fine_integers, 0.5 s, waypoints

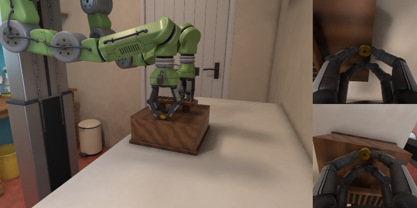R 532 -87 117, 0 0 -100, -98 -20 0, 18, tips 19 -17 146, 18 17 146, -18 3 145, -18 -6 145. L 555 110 116, 0 -1 -100, -1 100 -1, 18, tips 19 17 145, 18 -17 146, -18 -4 146, -18 5 145. Base. Camera 763 -740 333, -36 90 -26, 93 37 0
53208,-8704,11673,-24285,19923,-34,1785,1859,-1686,14591,1842,1699,14601,-1842,315,14542,-1842,-627,14536,55468,10952,11568,-145,31366,-130,1751,1866,1660,14544,1842,-1691,14638,-1842,-432,14554,-1842,507,14545,0,0,0

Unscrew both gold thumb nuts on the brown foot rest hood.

52223,-9325,11895,-29096,11860,13,285,1857,724,13408,1842,-1853,12517,-1842,-2988,12144,-1842,2770,12237,55044,11866,11780,-9390,29906,-127,273,1861,-702,13296,1842,2066,12505,-1842,2930,12144,-1842,-2882,12251,-9,1,0
